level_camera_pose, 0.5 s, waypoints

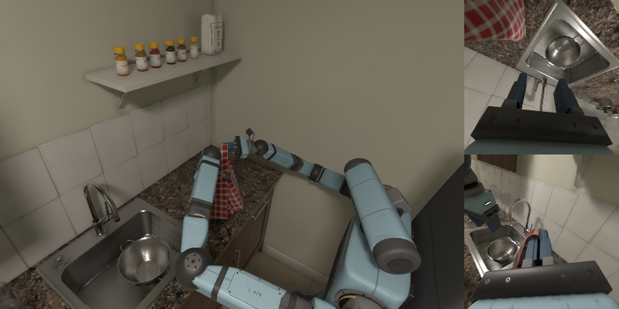R 1 595 976, -98 -8 -19, -14 -44 89, 2. L -108 674 792, -34 93 12, -16 7 -98, 50. Camera 1921, 3 54 84, 100 -6 0
R500649494402492481486456589002 L473668448466593512484507402050

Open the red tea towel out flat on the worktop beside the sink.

R504607496401512510497422562001 L490687447450572548445516418050
